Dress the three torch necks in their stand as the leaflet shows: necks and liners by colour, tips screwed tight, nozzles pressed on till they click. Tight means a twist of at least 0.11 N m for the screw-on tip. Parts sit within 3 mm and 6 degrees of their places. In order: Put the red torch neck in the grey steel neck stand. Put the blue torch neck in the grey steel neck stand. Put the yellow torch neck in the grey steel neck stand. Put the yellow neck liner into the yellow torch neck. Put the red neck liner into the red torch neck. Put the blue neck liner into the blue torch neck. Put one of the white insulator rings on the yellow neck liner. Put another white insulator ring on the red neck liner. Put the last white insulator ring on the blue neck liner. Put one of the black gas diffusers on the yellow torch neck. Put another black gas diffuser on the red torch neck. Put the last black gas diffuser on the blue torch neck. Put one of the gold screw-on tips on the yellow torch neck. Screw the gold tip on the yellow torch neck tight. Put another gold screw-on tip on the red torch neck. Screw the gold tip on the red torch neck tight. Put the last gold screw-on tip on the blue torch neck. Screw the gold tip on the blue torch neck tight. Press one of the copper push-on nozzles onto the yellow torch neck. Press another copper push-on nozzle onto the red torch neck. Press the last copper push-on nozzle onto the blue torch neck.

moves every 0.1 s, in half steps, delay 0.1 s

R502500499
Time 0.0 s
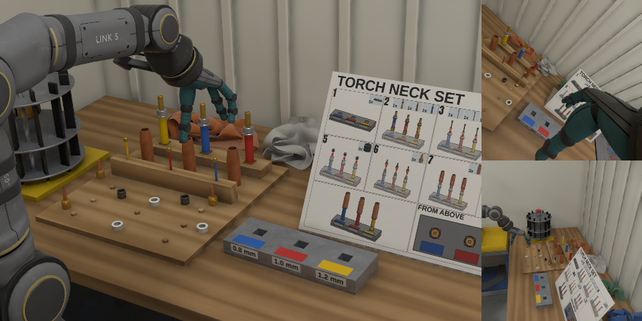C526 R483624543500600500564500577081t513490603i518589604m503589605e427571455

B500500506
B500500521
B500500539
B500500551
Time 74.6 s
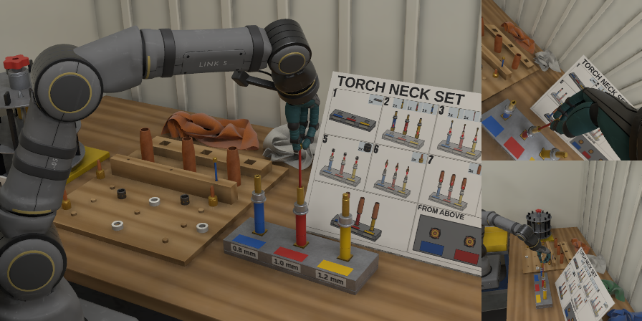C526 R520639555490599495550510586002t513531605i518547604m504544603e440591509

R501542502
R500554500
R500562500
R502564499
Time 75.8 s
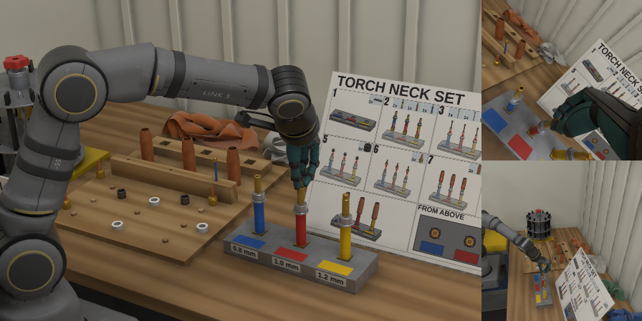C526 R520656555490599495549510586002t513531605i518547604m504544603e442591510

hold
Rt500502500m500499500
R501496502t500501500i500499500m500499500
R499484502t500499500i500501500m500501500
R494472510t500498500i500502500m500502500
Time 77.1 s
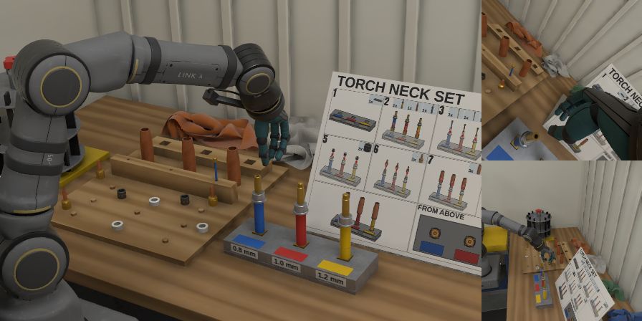C526 R505653576493600496550507586019t513523604i518555605m504554605e433589511

R413520613
R415520613506500492500
R418520608505500495500
R424520600505500495500
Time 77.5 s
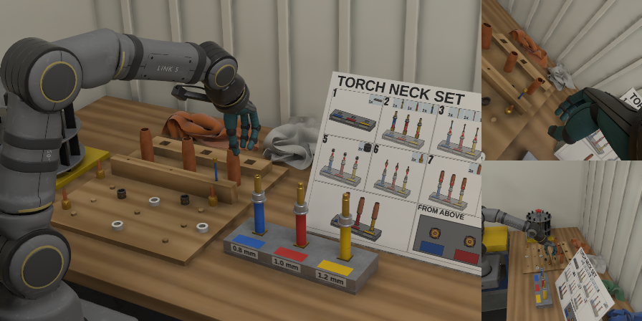C526 R492656593497600499550503586020t513523604i518555605m503555605e431589514

R436516584
R452514565501500498500
R470508542
hold
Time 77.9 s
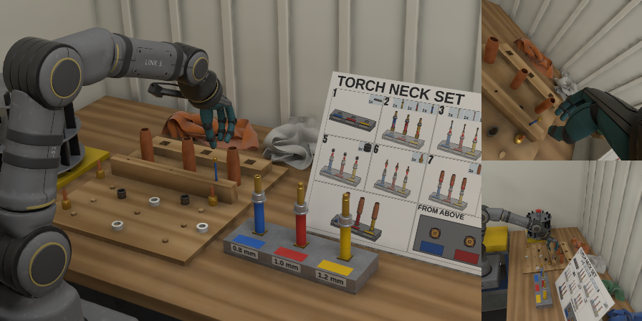C526 R483658605499600500550501586020t513523604i518555605m503555605e431590518

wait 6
R501500498
hold
hold
hold
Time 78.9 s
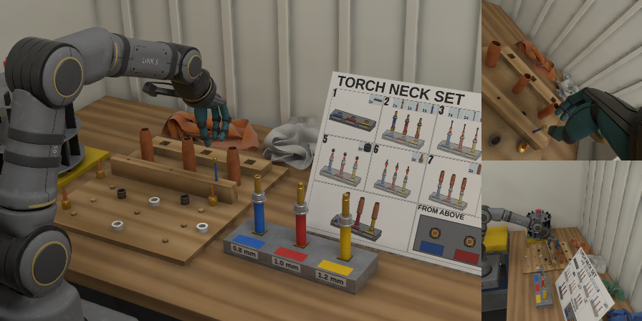C526 R481659607500600500550500586020t513523604i518555605m503555605e431590519

R502498499
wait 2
R502518499
R502534499
R502548499
R502550499
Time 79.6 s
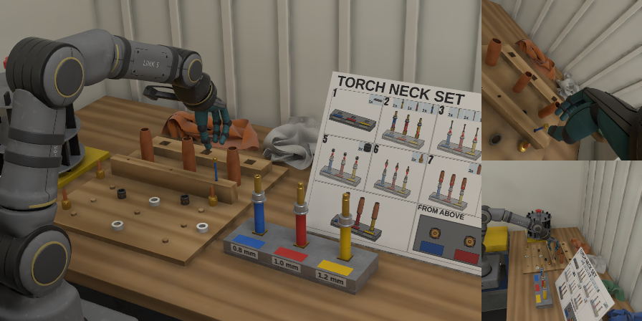C526 R481662607500600500550500586020t513523604i518555605m503555605e432591520

R500544500
R500536500
hold
R500514500
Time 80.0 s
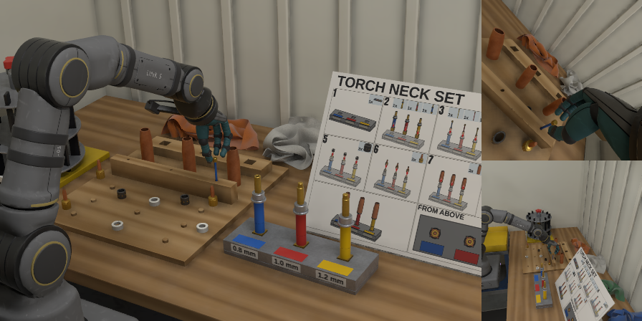C526 R481668607500600500550500586020t513523604i518555605m503555605e433591522

hold
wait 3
R502498499t499501501i500498500m500497499
hold
Rt499502500m500497499
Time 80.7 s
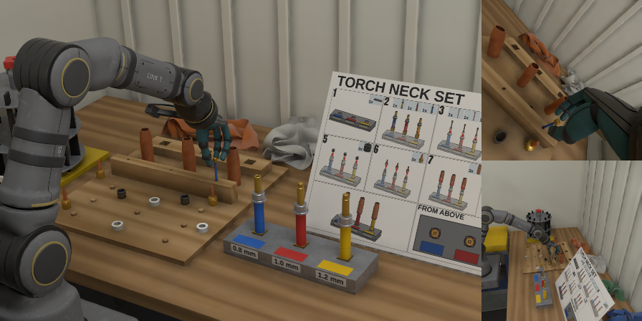C526 R481669607500600500550500586019t512523605i518554605m503554605e433592522

Rt500504500i500498500m500497500
Ri500497500m500497500
Rt501503500m500497500
Rt501504500i500497499m500497499
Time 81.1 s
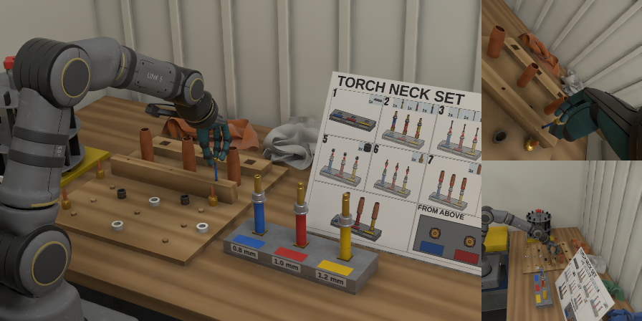C526 R481669607500600500550500586013t512526605i518552605m503551605e433592522

Rt501504500i500497499m500497499
Rt501504500i500497499m500497499
Rt501505499i500497499m500497498
Rt501505499m500497499
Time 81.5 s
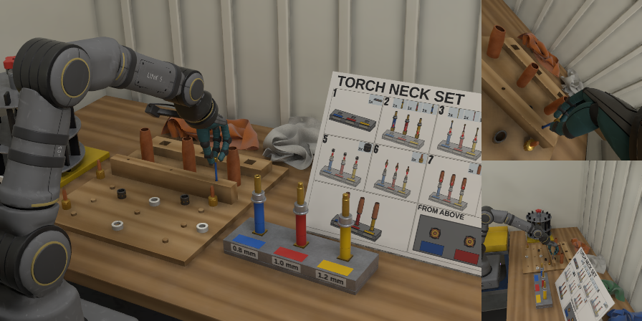C526 R481669607500600500550500586006t513530605i518548604m503547604e433592522

Rt501506499i500498500m500497499
Rt500506498
Rt499506498m501497498
R500498500t499507498i499497499
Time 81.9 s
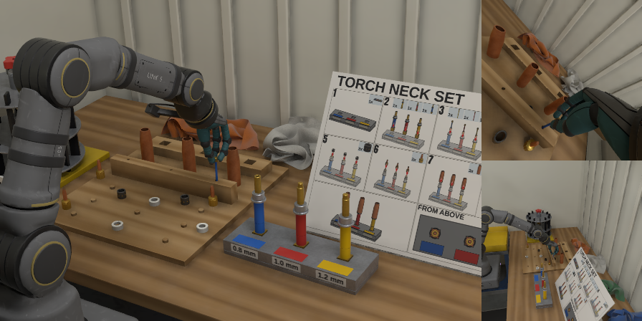C526 R481669607500600500550500586001t514533604i518548605m503546603e433592522

R500484500t499507498
R502464499m500498499
R503430497i500498499
R506404490
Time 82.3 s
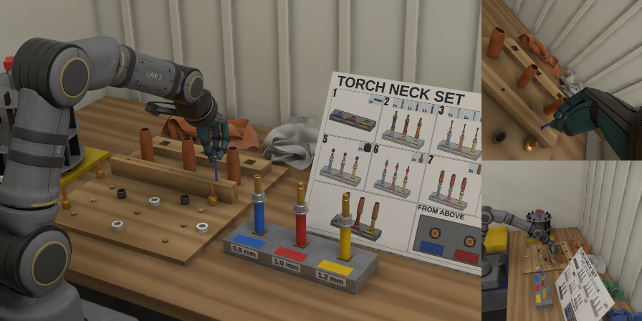C526 R481666607500600500550500586001t514534604i518548605m504546603e432591521

R519390464
R533394433
R550404405500500500500
R558414388
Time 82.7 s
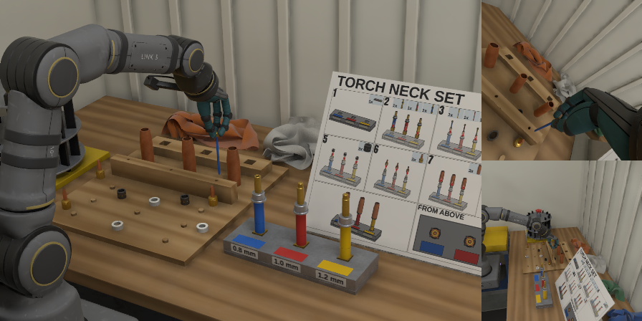C526 R483653603500600500550500586001t514534604i518548605m504546603e430589516

R562422379
R563428376
R561432377
R561438383
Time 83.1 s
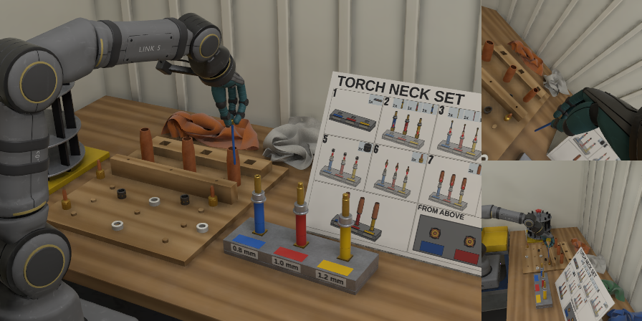C526 R493639584500600500550500586001t514534604i518548605m504546603e425587506

R551448401
R541460422
R526474451
hold
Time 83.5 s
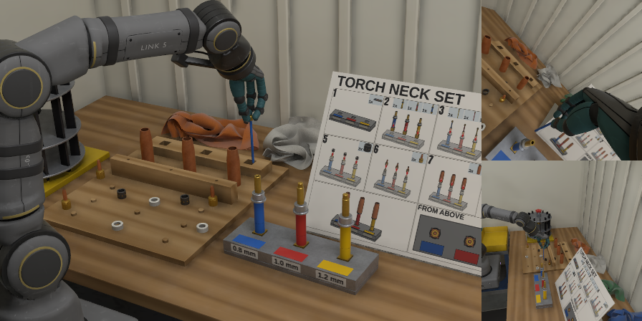C526 R501631569500600500550500586001t514534604i518548605m504546603e424587504

hold
hold
hold
hold
hold
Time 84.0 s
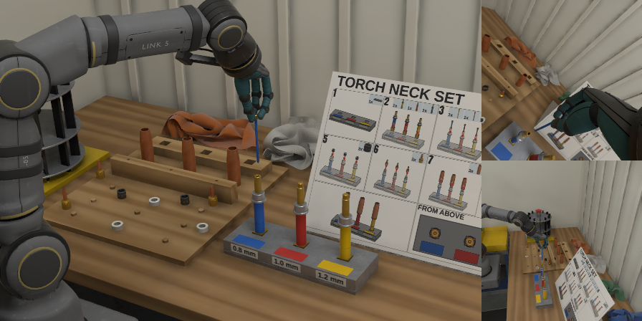C526 R502630567500600500550500586001t514534604i518548605m504546603e424587503

hold
R501500502
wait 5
R500502500
R499506498
R499512498
R499514498
R500516500
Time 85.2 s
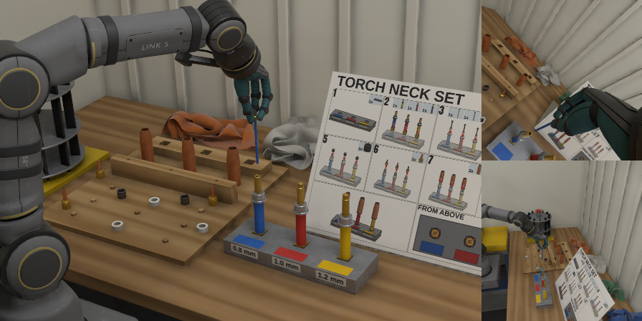C526 R501631566500600500550500586001t514534604i518548605m504546603e423587503

R500516500
R500516500
R500516500
R502514501
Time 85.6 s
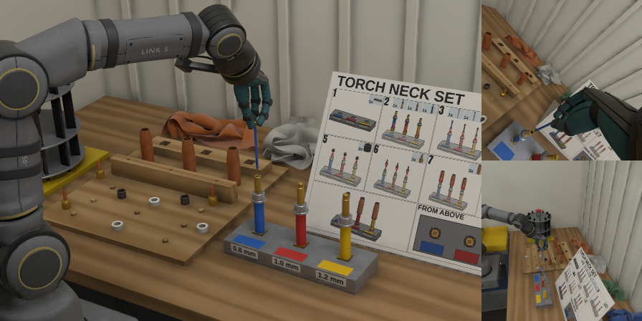C526 R501633566500600500550500586001t514534604i518548605m504546603e423587503

R502514501
R502514501
R500512500
R500510500
